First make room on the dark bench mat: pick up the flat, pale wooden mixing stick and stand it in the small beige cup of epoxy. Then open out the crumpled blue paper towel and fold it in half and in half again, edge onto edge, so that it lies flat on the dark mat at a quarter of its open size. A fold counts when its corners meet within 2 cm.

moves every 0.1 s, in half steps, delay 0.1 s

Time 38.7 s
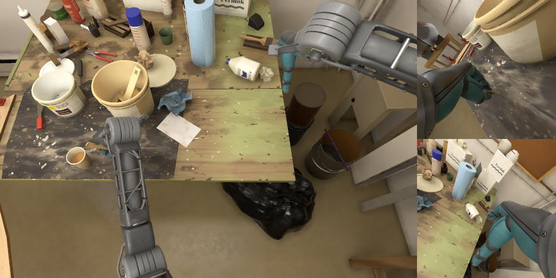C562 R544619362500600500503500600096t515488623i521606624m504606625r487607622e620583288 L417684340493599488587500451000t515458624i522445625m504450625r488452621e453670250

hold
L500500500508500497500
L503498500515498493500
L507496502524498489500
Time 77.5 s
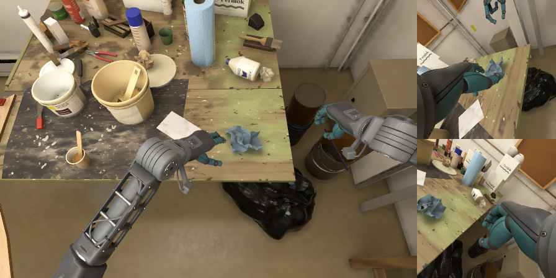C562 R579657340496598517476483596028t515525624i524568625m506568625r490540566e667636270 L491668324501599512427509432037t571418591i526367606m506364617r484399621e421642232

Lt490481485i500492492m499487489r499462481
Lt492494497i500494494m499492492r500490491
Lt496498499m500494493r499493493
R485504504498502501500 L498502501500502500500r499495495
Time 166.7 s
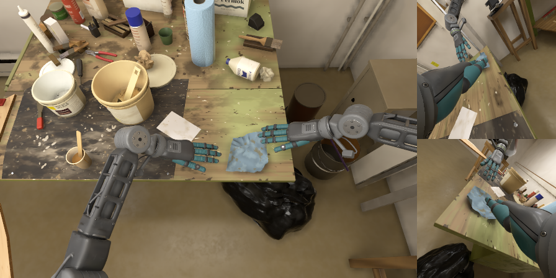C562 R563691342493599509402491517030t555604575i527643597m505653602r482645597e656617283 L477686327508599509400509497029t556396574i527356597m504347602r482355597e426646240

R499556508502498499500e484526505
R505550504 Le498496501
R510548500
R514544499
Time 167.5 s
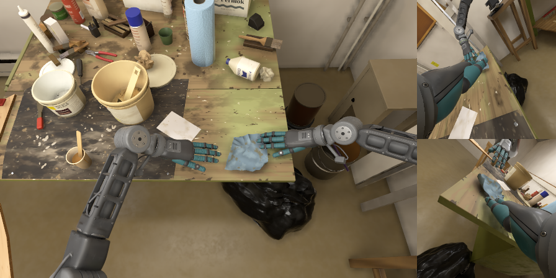C562 R565706343489599511402487515036t555604575i527650588m505661592r482648593e655627281 L476686327508599510400509497029t556396574i527356597m504347602r482355597e426645240

Ri500493509m499491512
Ri500491512m499490514r500495506
Ri500489515m499489515r500494507
Ri500488515m499489514r500493508
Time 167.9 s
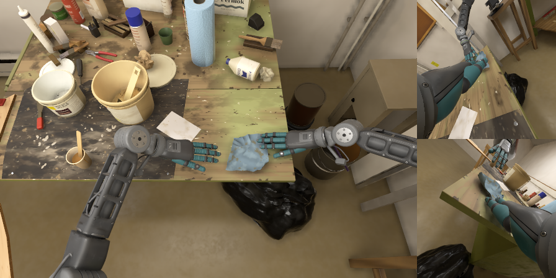C562 R565706344487598512402485515036t555604575i527650588m504661592r482649593e656629280 L477686327508599510400509497029t556396574i527356597m504347602r482355597e426645240

Ri500489514m500487515
Ri500488514m500487516r500494507
Rm500488514r500494507
Ri500488514m500484517
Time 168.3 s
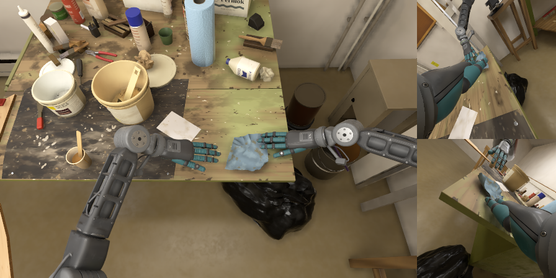C562 R565706344486598512402484515035t555604575i527649590m504659595r482647595e656629280 L476686327508599510400509497029t556396574i527356597m504347602r482355597e426645240

Ri500487514m501483518r501493508
Ri500486515m501485516
Ri500485515m501482518
Ri499485515m501483517
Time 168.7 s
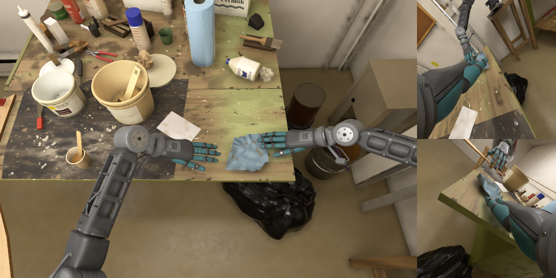C562 R564706344485598513402483515033t555604575i528647592m504657597r483645597e656629280 L476686327508599510400509497029t556396574i527356597m504347602r482355597e426645240

Ri499485515r500494506
Ri499483516
Ri498483517m501483517
Ri499485515
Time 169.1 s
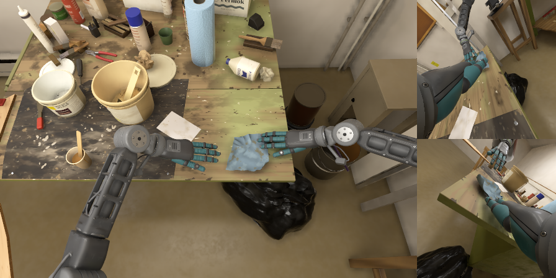C562 R564705344485598513403483515032t555604575i528646594m504656599r483644599e656629280 L476686327508599510400509497029t556396574i527356597m504347602r482355597e426645240

Ri498484515r500496505
Ri498483516m502482517
Rm502481518r500497504
Ri498483516
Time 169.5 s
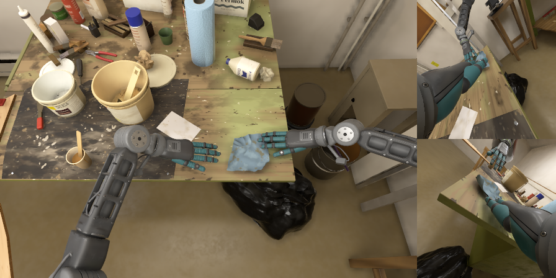C562 R564705344485598513403483515031t555604575i527645594m504655599r482644599e656629280 L476686327508599510400509497029t556396574i527356597m504347602r482355597e426645240

Ri498483516m502481518r500495505
Ri498482517m502480519r500494506
Rm502479519r500495505
Ri498482517r500496503
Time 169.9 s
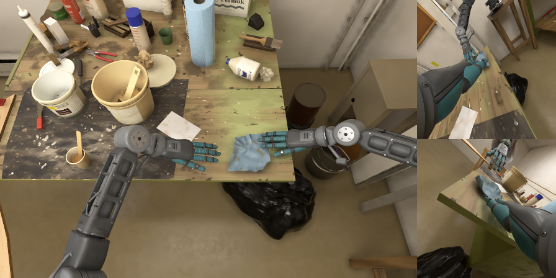C562 R564705344484598513403482515030t555604575i527644596m503654601r482642601e657630279 L476686327508599510400509497029t556396574i527356597m504347602r482355597e426645240

Rm503480518r500498502
Rm503480518r500499501
Rr500501499
Ri497483515
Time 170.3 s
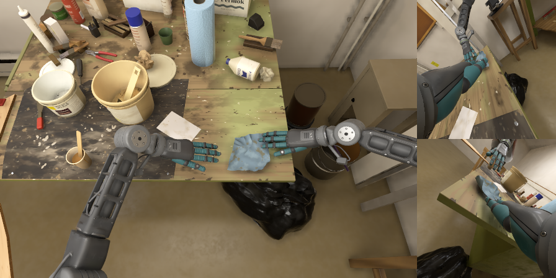C562 R565705344484598513403482515030t555604575i528644596m504654601r482642601e657630279 L476686327508599510400509497029t556396574i527356597m504347602r482355597e426645240

hold
Rr500502498
Ri497482516m503479518
Rm503480518r500502498
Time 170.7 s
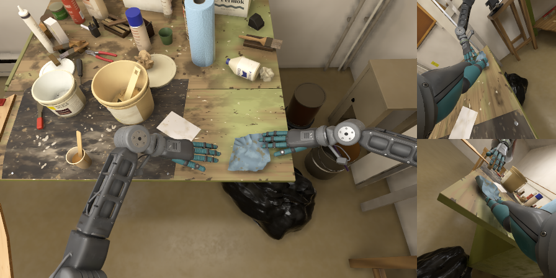C562 R565705344484598513403482515030t555604575i527644596m504654601r482644599e657630279 L476686327508599510400509497029t556396574i527356597m504347602r482355597e426645240

Rm503479518
hold
hold
Ri497481516m503478518
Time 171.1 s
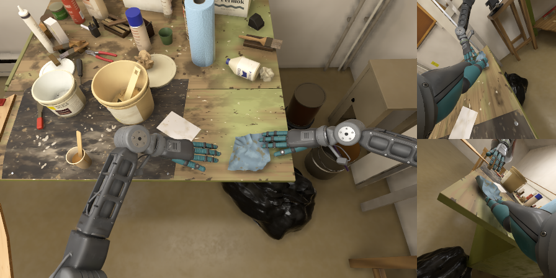C562 R565705344483598513403481515030t555604575i527644597m504654602r482645597e657630279 L476686327508599510400509497029t556396574i527356597m504347602r482355597e426645240

Ri497482515
Rm504479518
R510538487m504478518
Ri497484514
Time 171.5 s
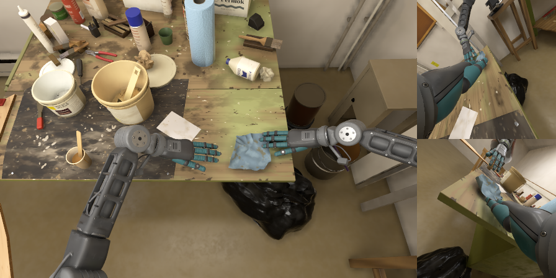C562 R565705344483598513403481515029t555604575i527642598m504653602r482645597e657630279 L477686327508599510400509497029t556396574i527356597m504347602r482355597e426645240

Rm504479518
hold
Ri497485513m504479518 L508502501
Rm504479518 L525502516500502500500
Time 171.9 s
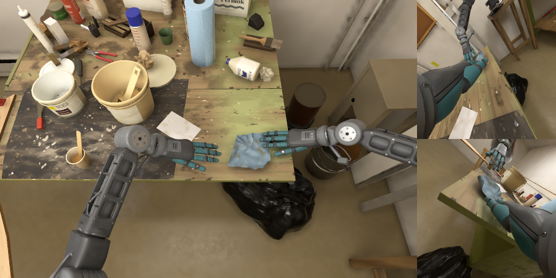C562 R565705344483598513403482515029t555604575i527642598m504653602r482645597e657630279 L477686327508599510400509497029t556396574i527356597m504347602r482355597e426645240

L549502533500504500500
Rm504480518 L571502549500506500500
Ri498486513 L583500557500506500500
L588500561500506500500
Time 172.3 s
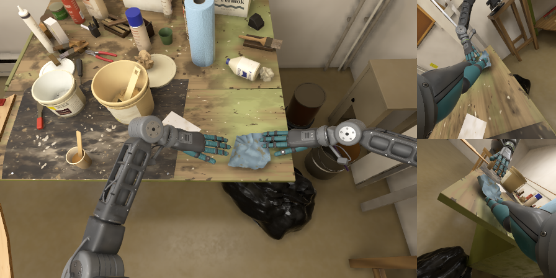C562 R565705344484598513403482515029t555604575i526642598m504653602r482645597e657630279 L487686335509599509400509500029t556396574i527356597m504347602r482355597e432649248

Rm504481517 L583506557500506500500
Ri498486513m504481517 L563522542500506500500
L541540524
L521554507
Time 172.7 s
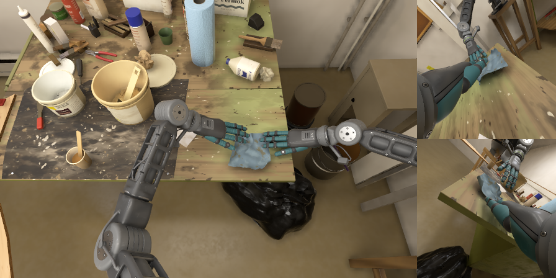C562 R566705344484598513403482515030t555604575i527643597m505654602r482645597e657630279 L501688346509599509400509504029t556396574i527356597m504347602r482355597e444653262

Rm503481516 L509558498
Ri498486513 L499552496
Rm503480517 L492544496
Ri498486512m503479518 L486536495
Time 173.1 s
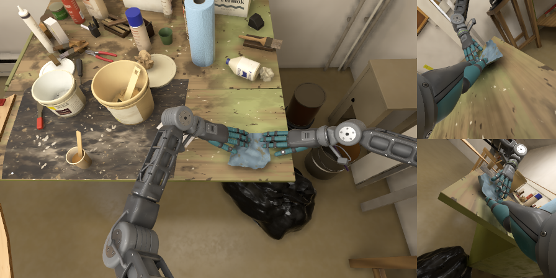C562 R565705344484598513403482515030t555604575i526643597m505654601r482645597e657630279 L503699347509599509400509504029t556396574i527356597m504347602r482355597e448656262

L481532495
L476528496
Rm503479518 L475524497i500501501r500501501
Ri498486513 L472520497i500503503
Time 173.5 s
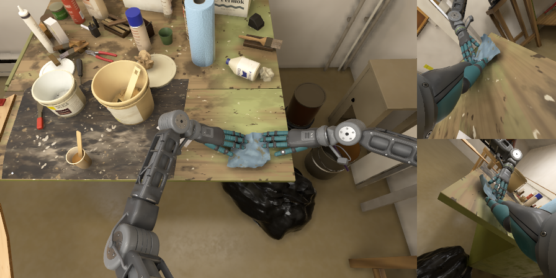C562 R565705344484598513403482515030t555604575i526643597m505654601r482645597e657630279 L500703347511599509401511504033t556396574i527354593m504342596r483354596e448657261

L471514495m501507509r500502502
L468512495i500506508m501508511r500503503
Ri499486513m503478519 L468512495i500507509m500507509
L466512496i500508510m500510512r500503504
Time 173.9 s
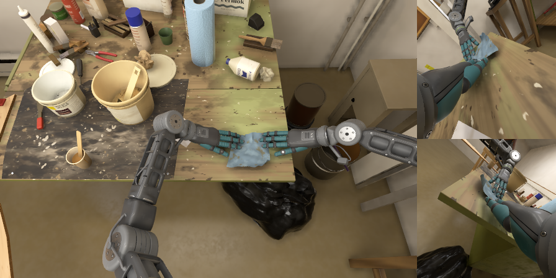C562 R565705344484598513403482515030t555604575i526643597m505654601r482645597e657630279 L496704347512599510401512504034t556396574i527352591m505341595r482354595e448657261

L466512496i499509511m500511513r500503504
L466514496m500512513r500503503
L465516494i498509510m501512513r500500499
Rm502477519 L461514495m501513513
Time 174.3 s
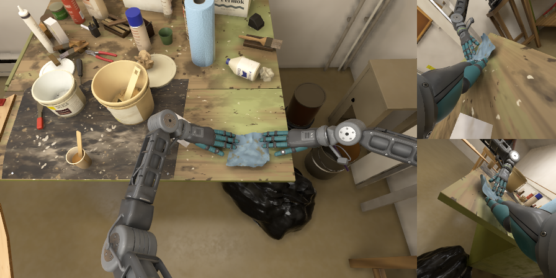C562 R565705344484598513403482515030t555604575i527643597m505654601r482645597e657630279 L493703348514599510401513505032t556396574i528354594m504344598r482357599e447656261

L462516494m501513513r500498498
L467518493i499509509m501510508
Rm502477520 L462518494m501513512
Ri498487513 L468518492m501508506
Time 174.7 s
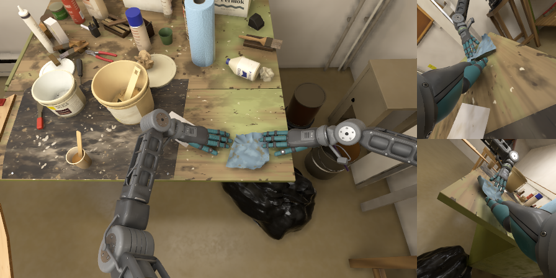C562 R565705344484598513403482515029t555604575i527643597m505654601r482645597e657630279 L487703349514599510401513504029t556396574i526357597m504346601r482355597e446655260

L471518492
L469518493i501507507m501509507
Rm502476520 L469516493497500510500m501509509
Ri499488512 L472514494m501509508
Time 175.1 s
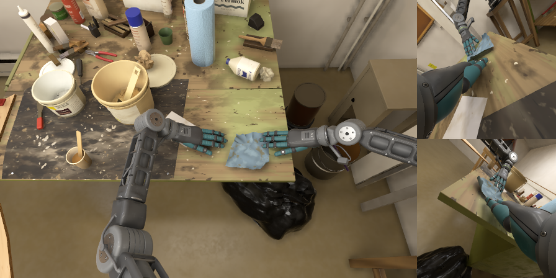C562 R565705344484598513403482515030t555604575i526643597m505654601r482645597e657630279 L482703349513599509401513504029t556396574i526356596m504346600r482355597e445654261

L477506493i501508508m501508509
L487488493
L497468492e482482499
L504444495i501505505m501507507
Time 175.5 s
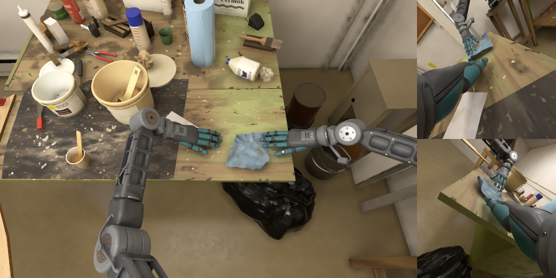C562 R565705344484598513403482515030t555604575i526643597m505654601r482645597e657630279 L479701349512599509401512504025t556396574i526361601m505350605r482355597e444653261

L503428498i501498499m500502502
Ri500488511m502475520 L502430496i500494494m499496497
L501448494i500494494m499494495
Ri500488511 L501472494i499496495
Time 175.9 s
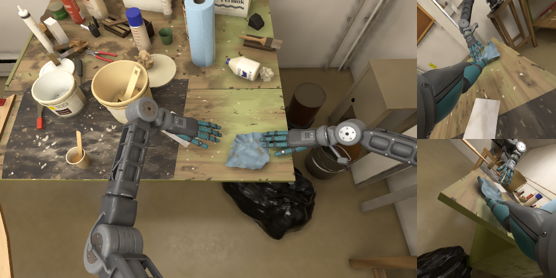C562 R565705344484598513403482515029t555604575i526643598m504653602r482645597e657630279 L479688349509599509400509504025t556396574i527359600m505352607r482355597e441649261

Ri500488511 Lm500496496
hold
hold
R510542487i501488510m502476519 L528506496
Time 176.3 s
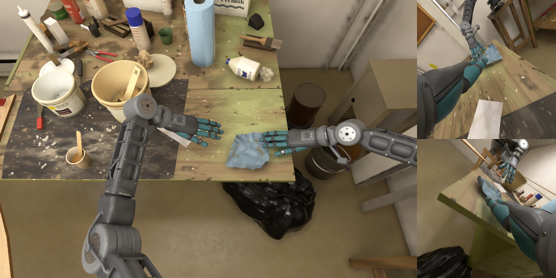C562 R565705344484598513403482515029t555604575i526643598m504653602r482645597e657630279 L479686349509599509400509504029t556396574i526357597m505347602r482355597e440648261

R511544489 L557508499500502500500
R513546487i501489510 L587512498500504500500
R515548486 L597514498500504500500
R516550485 L592526497500504500500
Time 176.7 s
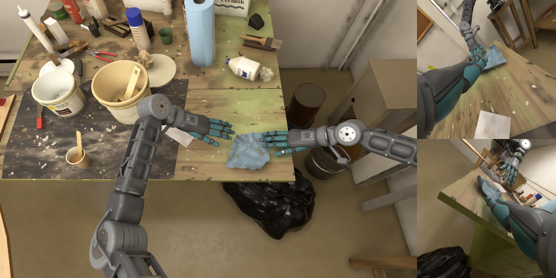C562 R565705344483598514403481515030t555604575i527644596m505654600r482645597e657630279 L493688349509599509401509506029t556396574i526357597m505347602r482355597e445651264

R516552485i500487512m501475521 L573536496
L543550494500502500500
R515550483i500487513 L521556494
Rm501473523 L504552495
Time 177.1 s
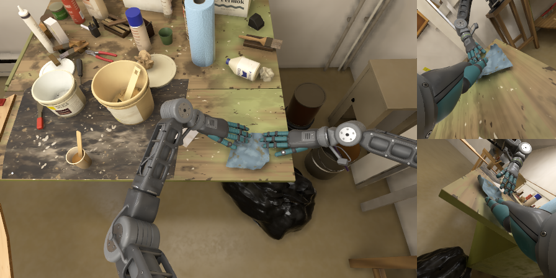C562 R566706344482597514403480515032t555604575i527645594m505656599r482645597e658632278 L503694349509599509401508507029t556396574i526357596m505347602r482355597e449654265

Rm501472524 L496544495
Rm501472524 L491540495
Ri501485515 L488540494
Rm501471525r500499501 L486538495
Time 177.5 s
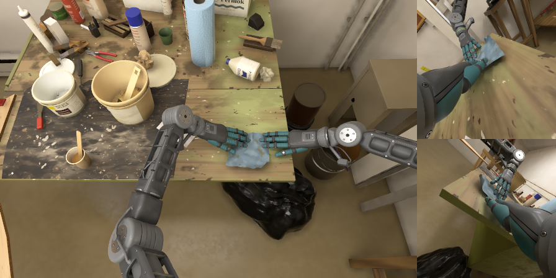C562 R566706344482597514403480515032t555604575i527646593m505656598r482646597e658632278 L502702349510599509401509507031t556396574i526356595m504344599r482354596e451657265

L485540494i500502503m500504505r500501502
Ri500484516r500498501 L487536493m500504505r500502502
Rm500471525 Li500507509m500506508
R513548485i500483517 Lm500508511r500505506
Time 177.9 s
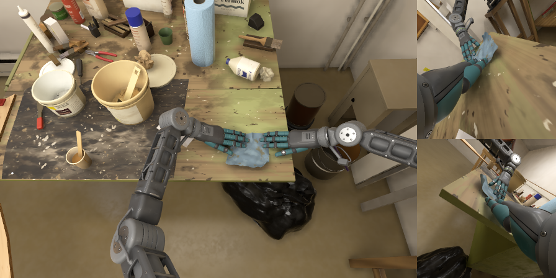C562 R566706344482597514403480515032t555604575i527646594m505656598r482645597e658632278 L501706350514599509401513508036t556396574i527350588m504339591r482351593e452658264

Ri500482517 Li500509512m500510513r500504505
Ri500481518m500469525 Li500510513m500511514r500504506
Ri500480519m501471525 L490524490i500511514m500511515r500506507
Ri500480518m501470524 L488524491m500513516r500506507
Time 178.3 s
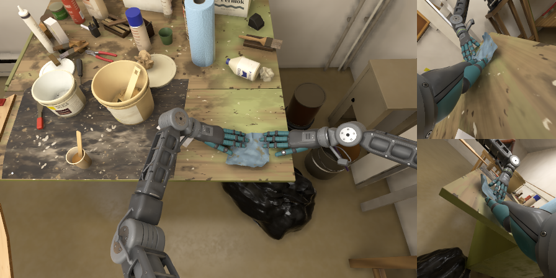C562 R566706345481597514403479515032t555604575i527645595m504656599r482644597e658632278 L501705350515598509401514508036t556396574i527350589m504339592r482352594e452658264

Rm501469525r500500501 L484524492i501512515m500513516r500505506
Ri500480518 L478524492i501511513m499516518r500507508
Ri500480518r500501500 L473526491i501512515m499516518r500507508
Ri500480518 L468526492i500514516m499517519
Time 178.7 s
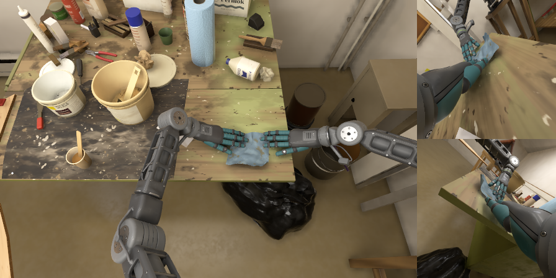C562 R566706345481597514403479514030t555604575i527644596m503655600r482644598e658633278 L501705350516598510402515509035t556396574i527352591m505341594r482354596e452658264

L464526493i500515516m499521522
L461526492i500516517m499523523r501507507
Ri500481517r500500499 L461528492i500517518m499520521
Rm502470524 L461530492i500518517m499524523
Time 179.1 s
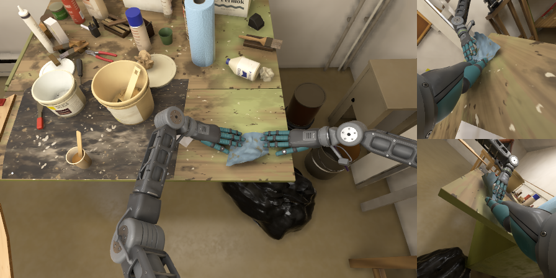C562 R566706345481597514404479516031t555604575i527645596m504655600r482645598e658632278 L498705351516598510402515509033t556396574i527353592m505342596r482355597e451657264

Rr500500499 L460530491m499525524
Ri499479518 L463530491i498519518m499524523r501505505
Ri499478518 L460530491m500526524
Rm503469524r500500501 L465532491i498521519m500527524
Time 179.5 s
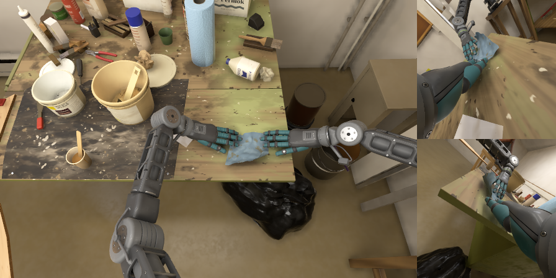C562 R566706345482597514403480515031t555604575i527644596m503655600r482645597e658632278 L495704351517598510402516509032t556396574i528354593m504343597r482357599e451656265

Li498520518m500528524
L470532491i498520519m500529525
Li498521519m500529525r501504504
Ri499478518
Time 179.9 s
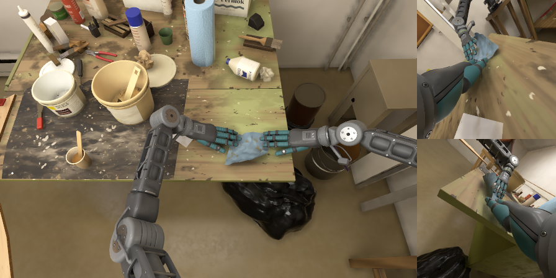C562 R566705345482597514403480516031t555604575i527644596m504655600r482645598e658632278 L495704352517598510402516509032t556396574i528354593m504343598r482357600e451656265

Li498522519m500530525r501503503
Ri499477519 Li498522520
Rm504470524 Li498523520m500531525r501502503
Li497523520r501502502
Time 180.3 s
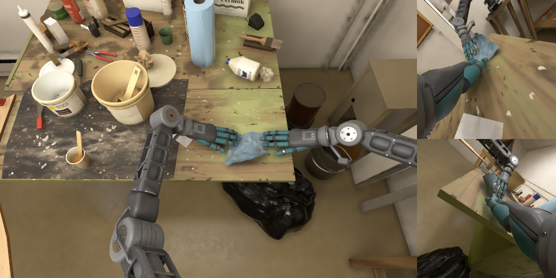C562 R566705345482597514403480516031t555604575i527644596m504655600r482645598e658632278 L495704352517598510402516509032t556396574i528354594m504344598r483358600e451656265

Li497524521m500531525r500501501
Li497525521m499532525r501500500
Ri499476519 L467534490r501500500
L464534490496496518500i497526521r500499500
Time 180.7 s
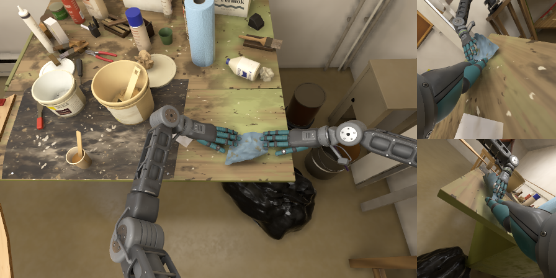C562 R566705345482597514403480516031t555604575i527644596m504655600r482645598e658632278 L495704352517598510402516509031t556396574i527355595m504344599r483357600e451656265

L458534492m500531525r500499499
Rm504470524 L453534491i497527522r499499499e490488500
Ri499476520 L455534492
L450534491i499526521r500501500
